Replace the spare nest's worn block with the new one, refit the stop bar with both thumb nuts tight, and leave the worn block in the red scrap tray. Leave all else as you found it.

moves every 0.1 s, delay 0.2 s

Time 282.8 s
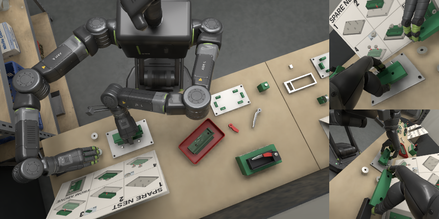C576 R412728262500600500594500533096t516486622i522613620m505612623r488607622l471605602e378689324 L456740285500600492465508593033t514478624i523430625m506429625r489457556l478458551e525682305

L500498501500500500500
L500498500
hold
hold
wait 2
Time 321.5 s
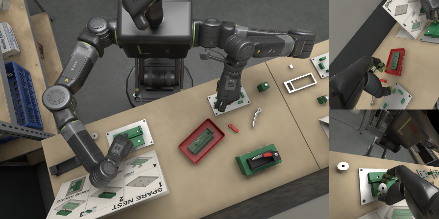C576 R451735271500600500532500595032t515523624i524571626m506570625r490540566l479539559e404690309 L548703315498600500510500600052t515487624i523420625m506419625r490459566l479461559e621683362

Ri500493500m500495500
Ri500493500m500495500
Rt500501500i500497500m500499500
Rt501508498i499495498m500497498r500500499l500500499
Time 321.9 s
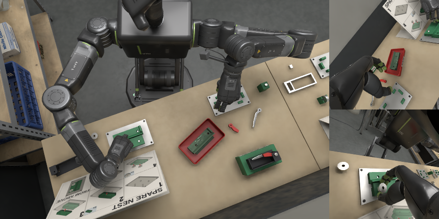C576 R451735271500600500532500595026t515523625i524564626m506564626r490540566l479539559e404690309 L548703315498600500510500600052t515487624i523420625m506419625r490459566l479461559e621683362

Rt501515497i499493497m500494497r500500497l500500497
Rt502518495i498490496m499492496
Rr500500497l501500497
Ri498489497m499491497r500500497
Rt502516496m500492497l500500498
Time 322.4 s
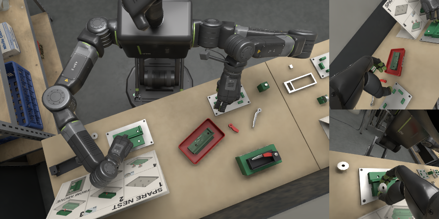C576 R451736271499600500532500595022t515526624i524562626m506563625r490540563l479539557e404690309 L548703315498600500510500600052t515487624i523420625m506419625r490459566l479461559e621683362

Rr500500497l500500498
hold
R499499500500501500500r500501497l500501498
R499499500500508500500
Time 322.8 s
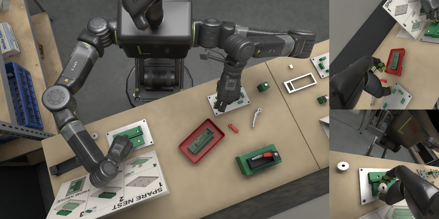C576 R451736271499600500532500595022t514526624i524562626m506563625r490540560l479540554e404690309 L548703315498600500510500600052t515487624i523420625m506419625r490459566l479461559e621683362

R499499501500517499500
R498499501500527499500r500501499l500501499
R498499501500535500500e471498514
R499499501500540500500
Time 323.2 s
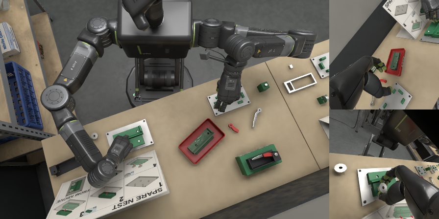C576 R451736271500600500542500591022t514526624i524562626m506563625r490541558l479541552e402690309 L548703315498600500510500600052t515487624i523420625m506419625r490459566l479461559e621683362

R499499501500541500500r499501499l500501499
R499499501500541500500e466497522
R498499501499541500500
R498499501499541500500
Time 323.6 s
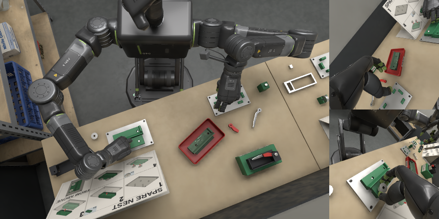C576 R451736272499600501581500558022t513526624i524562626m506563625r490542557l478542551e390690316 L548703315498600500510500600052t515487624i523420625m506419625r490459566l479461559e621683362

R498499501499541499500e473490525
R498499501500542499500
R498499501500541500500
R498499501500541500500e487481520
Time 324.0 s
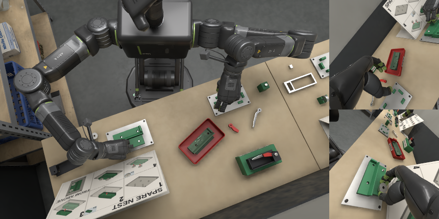C576 R451736272500600500600501498021t513526624i524562626m506563625r490542556l478542551e376686327 L548703315498600500510500600052t515487624i523420625m506419625r490459566l479461559e621684362

R498499502500541500500
R498499502499540500500
R498499502499539500500e504472509
R498499502500538500500t505515497i498488496m500491497r500501499e506479504
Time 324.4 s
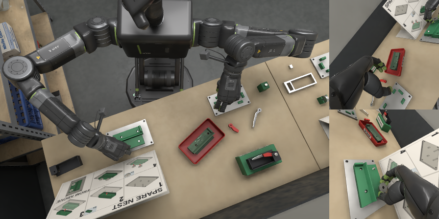C576 R452736272500600501587501451021t514527624i524563626m506564625r490542556l478542551e372680333 L548702315498600500510500600052t515487624i523420625m506419625r490459566l479461559e621683362

R498499503500539500500e508487498
R498499503500540501500
R498499503500540501500
R499499503500541500500
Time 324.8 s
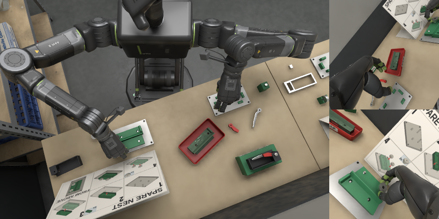C576 R452735272501600501543500410021t515528624i524564626m506564626r490543556l478542551e376671334 L548703315498600500510500600052t515487624i523420625m506419625r490459566l479461559e621683362

R499499503500541500500e529484483
R499499502500541501500t502514496i498486495m499490496
R499499502501541501500
R499499503501541501500e537489481
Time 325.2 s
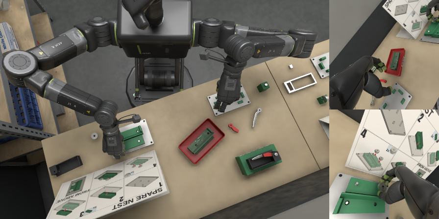C576 R452735272501600500495500400021t516528624i524564626m507564626r490543556l478542551e383667329 L548703315498600501510500600052t515487624i523420625m506419625r490459566l479461559e621683362

R499499503500541501500
R499499503500541501500
R500499503500541501500e535498485
R500499503501541500500e535497487
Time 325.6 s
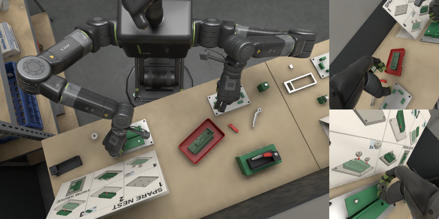C576 R452736272501600500442501418021t516527624i525563626m506562625r490543556l478542551e397662322 L548703315498600500510500600052t515487624i523420625m506419625r490459566l479461559e621683362

R500499502501541500500t501515495m500493497e534498489
R500499502501541501500
R500499502500540501500
R500499502500534500500
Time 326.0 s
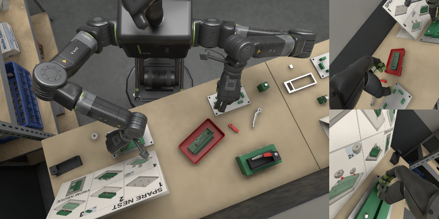C576 R452736271501600500407501463021t516527624i525563626m506562625r490543556l478542551e410661316 L548702315498600500510500600052t515487624i523420625m506419625r490459566l479461559e621683362

R500499502500526500500e514505494
R500499502500515500500
R500499502500506500500
hold
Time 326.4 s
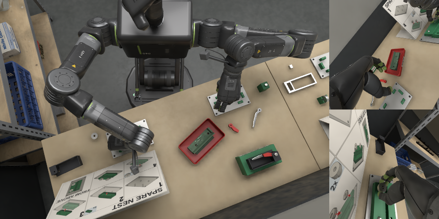C576 R452736271500600500400500510021t515526624i525562626m506562625r490543556l478542551e417664313 L548703315498600500510500600052t515487624i523420625m506419625r490459566l479461559e621683362

hold
Rt501514497i497490497m500495498
Rt500506499i499496499m500498499
Rt500499500i501500500m500501500
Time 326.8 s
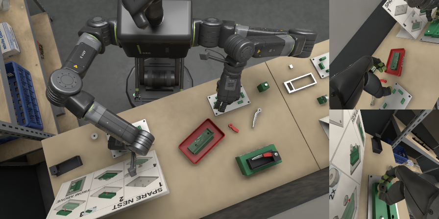C576 R452736271500600500401500515021t515527624i525563626m506562625r490543556l478542551e418664313 L548703315498600500510500600052t515487624i523420625m506419625r490459566l479461559e621683362

Rt500499500i500501500m500501500
R500499501t500498500i500501500m500501500
Rt500498500i499502500m500502500
Rt500496500i500504500m500505500r500500501
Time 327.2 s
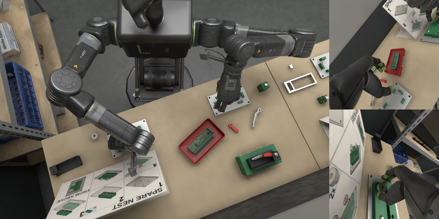C576 R453736271500600500401500515025t515525624i525565626m506564625r490543556l478542551e418664313 L548703315498600500510500600052t515487624i523420625m506419625r490459566l479461559e621683362

Rt500492500i499512499m500511500r500499502l500499501
Rt500495500i499509499m500509500r500498506l500498503
Rr500499504l500499505
Ri499500500r500497504l501499503
R498497501500494500500r500498504l501498504
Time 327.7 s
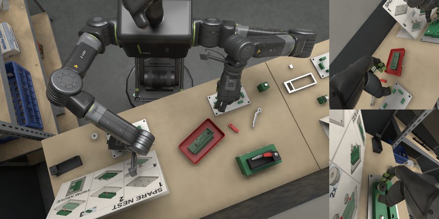C576 R453736271500600500401500515041t515518624i524575625m506574625r490542558l478541552e418665313 L548703315498600500510500600052t515487624i523420625m506419625r490459566l479461559e621683362

R498496501500486500500
R499496501500472500500l501499503
R499498501500459500500r500501502
R499499501500451500500e472490514
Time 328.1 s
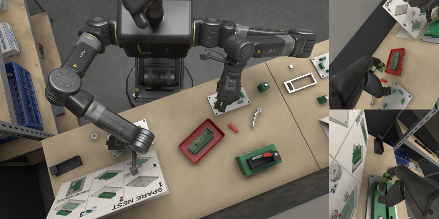C576 R452735271500600500400500506042t515518624i523575625m506575625r490539564l479539557e417664313 L548703315498600500510500600052t515487624i523420625m506419625r490459566l479461559e621683362

R499499501500449499500l500500501
R499499502500450499500
R499498501500450500500e459500519
R499498501499450500500
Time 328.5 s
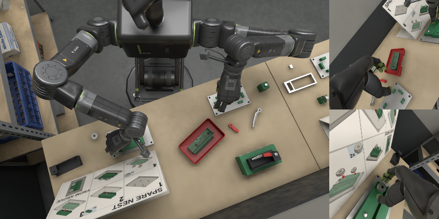C576 R453735272500600501421501439042t515518624i523575625m506575625r490540566l479539559e402661320 L548703315498600500510500600052t515487624i523420625m506419625r490459566l479461559e621683362

R500499501499449499500e456510522
R499500501500450499500
R499499501500450500500
R499500501500452500500e466519520
